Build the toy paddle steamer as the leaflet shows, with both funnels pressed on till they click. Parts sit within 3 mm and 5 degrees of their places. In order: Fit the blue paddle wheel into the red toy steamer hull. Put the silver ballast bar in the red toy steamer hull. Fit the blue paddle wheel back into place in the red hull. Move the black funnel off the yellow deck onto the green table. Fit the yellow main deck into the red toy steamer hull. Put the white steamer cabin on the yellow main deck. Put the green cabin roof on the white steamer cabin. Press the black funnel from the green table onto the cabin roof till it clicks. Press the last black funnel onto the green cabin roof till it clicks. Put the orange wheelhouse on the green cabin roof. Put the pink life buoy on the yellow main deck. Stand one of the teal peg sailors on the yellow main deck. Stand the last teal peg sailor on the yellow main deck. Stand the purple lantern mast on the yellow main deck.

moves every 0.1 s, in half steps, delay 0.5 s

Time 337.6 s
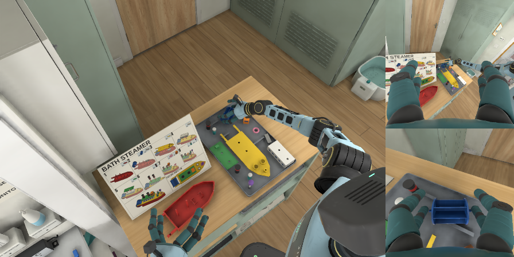C558 R522790454434564539551500586088t519448631i519552631m481552631r481448631e601723378 L477683297520518596592462488112t519566631i519434631m481434631r481566631e492716186

Rt500526492i500459484m500453483r500547483
Rt500523493i500464485m500451482r500549482
Rt500489503i500519505m500493500r500508500
Rm500492500r500509500
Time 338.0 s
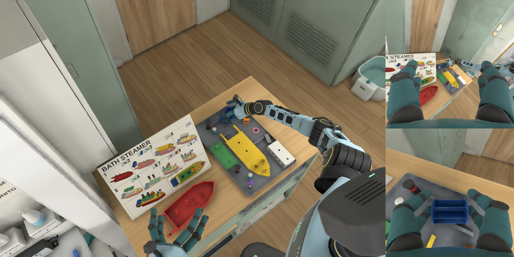C558 R522790454434564539551500586061t519462632i519539631m481541631r481459631e601723378 L477683297520518596592462488112t519566631i519434631m481434631r481566631e492716186

Rm500490500r500510500
Rm500488500r500512500
Rm500486499r500514499
Rm500485499r500515499
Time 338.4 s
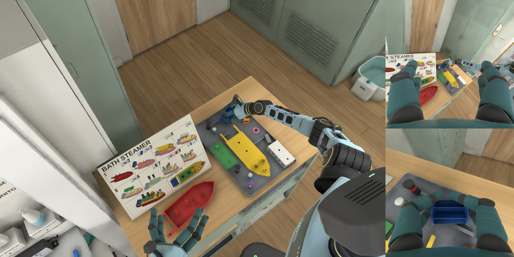C558 R522790454434564539551500586000t519487625i519502620m481539631r481461631e601723378 L477683297520518596592462488112t519566631i519434631m481434631r481566631e492716186

R501494497m500484499r500516499
R501482497m500482499r500518499
R501468493500498500500m500481498r500519498
R498454471500494500500m500480498r500520498
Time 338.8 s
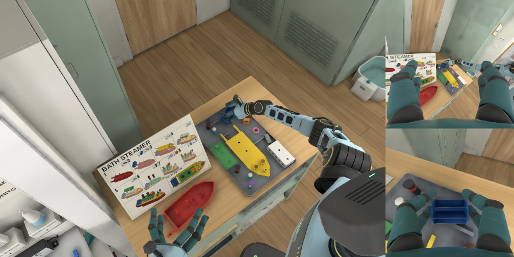C558 R522790454434564539551500586047t519468631i519531631m481540631r481460631e601723378 L477683297520518596592462488112t519566631i519434631m481434631r481566631e492716186

R493448442500488500500m500479497r500521497e560454517
R487450408500480500500m500477497r500523497e568448514
R483456381500474500500m500476496r500524496
R480464367498472501500m500475496r500525496
